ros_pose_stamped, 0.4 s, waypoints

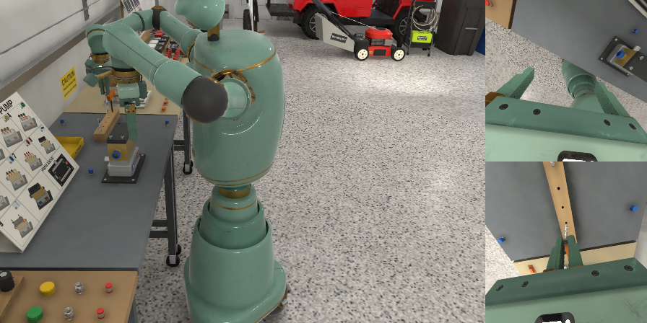R 448 -351 999, -1 0 -100, 98 -20 -1, 9. L 350 271 1122, 0 0 -100, 5 -100 0, 110. Base. Camera 331 1276 1567, -24 -84 -49, -97 25 4
right_pose: {position: {x: 0.4478, y: -0.3514, z: 0.9993}, orientation: {x: -0.774, y: -0.633, z: 0.005, w: 0.001}}
right_gripper: {position: 0.0087}
left_pose: {position: {x: 0.3501, y: 0.2709, z: 1.1217}, orientation: {x: 1.000, y: 0.027, z: 0.001, w: 0.001}}
left_gripper: {position: 0.1100}
base: {forward: 0.0000, left: 0.0000, turn_left: 0.000}

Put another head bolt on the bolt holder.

right_pose: {position: {x: 0.4481, y: -0.3515, z: 0.9855}, orientation: {x: -0.778, y: -0.628, z: 0.004, w: 0.000}}
right_gripper: {position: 0.0041}
left_pose: {position: {x: 0.3500, y: 0.2711, z: 1.1219}, orientation: {x: 1.000, y: 0.027, z: 0.001, w: 0.001}}
base: {forward: -0.0001, left: -0.0001, turn_left: 0.000}
